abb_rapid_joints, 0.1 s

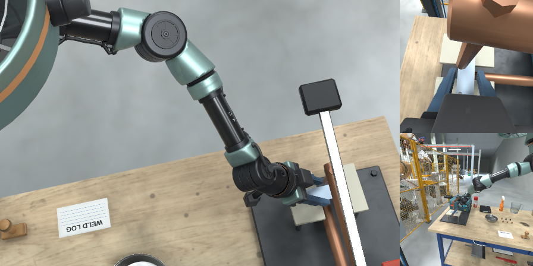R joints 1 67 118 60 144 51 82, 589 -250 126, 60 0 -80, 0 -100 0, 38. Torso joints 906. Camera 374 -623 1318, -1 43 -90, 98 -19 -10
MoveAbsJ [1.3,67.2,118.4,59.8,144.4,50.9,81.6], vmax, fine, tool0;
g_MoveTo 37.7;
Set_torso [905.6];

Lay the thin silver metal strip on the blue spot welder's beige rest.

MoveAbsJ [1.5,67.1,118.3,59.4,144.3,50.9,81.5], vmax, fine, tool0;
g_MoveTo 44.6;
